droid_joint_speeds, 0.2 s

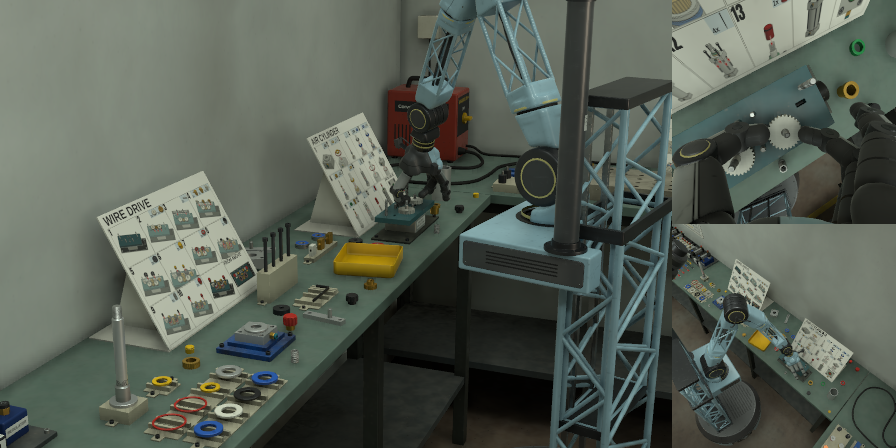R joints 8 20 -15 133 -13 8 99, 565 -234 81, 28 -24 -93, -33 -93 14, 34, tips 0 -29 157, 30 95 176, 0 28 161, -30 95 177. Torso joints 480. Base. Camera -812 2098 809, 55 -78 -28, -82 -57 -1

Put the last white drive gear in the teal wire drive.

[0.00, 0.01, 0.00, 0.00, 0.00, -0.01, 0.00, 0.80, 0.000, -0.019, 0.003, 0.000, 0.000, 0.000, 0.000, 0.030, 0.012, 0.000, 0.000, 0.000, 0.000, 0.000, 0.000, 0.00]
